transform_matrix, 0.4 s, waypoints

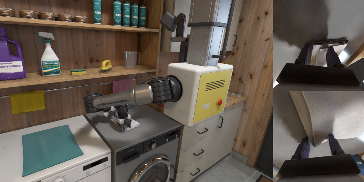R 423 177 20, 1 -20 -98, 7 -98 20, 56. L 591 199 30, 3 -45 -89, 6 -89 45, 50. Base. Camera -472 722 653, 78 -55 -31, -57 -82 4
right matrix: 0.998 0.068 0.012 0.423 0.069 -0.978 -0.197 0.177 -0.001 0.198 -0.980 0.020; gripper: 0.056
left matrix: 0.998 0.060 0.035 0.591 0.069 -0.889 -0.452 0.199 0.004 0.453 -0.891 0.030; gripper: 0.050
base: 0.000 0.000 0.000

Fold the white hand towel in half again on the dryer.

right matrix: 0.998 0.068 0.012 0.423 0.069 -0.978 -0.195 0.177 -0.001 0.195 -0.981 0.015
left matrix: 0.998 0.061 0.034 0.590 0.069 -0.890 -0.451 0.185 0.003 0.452 -0.892 0.027
